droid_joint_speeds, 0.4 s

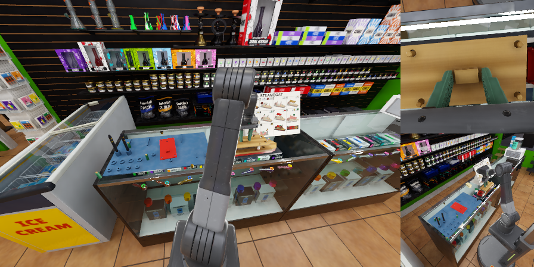R joints 14 39 69 -6 83 -26, 545 -213 95, -20 -5 -98, -22 98 0, 40. Torso joints 480. Head 4 36. Camera -81 5 579, 81 6 -59, 7 -100 0

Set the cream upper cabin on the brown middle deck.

[-0.08, 0.11, -0.30, 0.05, 0.15, 0.15, 0.64, 0.000, 0.00, 0.00]
